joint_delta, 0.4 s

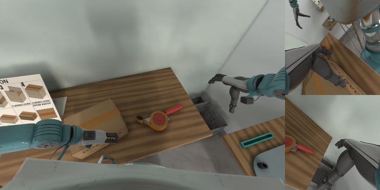R joints 87 79 -99 126 55 -50 45, 419 -306 1084, 0 0 -100, 97 26 0, 96, tips 15 -29 113, 21 122 114, 4 123 115. L joints 28 75 -76 138 40 -34 -4, 222 190 954, 6 2 -100, -29 96 0, 96, tips 15 12 123, 22 -105 124, 4 -106 126. Torso joints 449. Base. Head 4 54. Camera 102 5 1496, 59 4 -81, 7 -100 0

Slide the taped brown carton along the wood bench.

R500500500500499499501500t500499500m500500500 L358476514437202564616500t500501501i500500501m500500500 B500500500 E499500
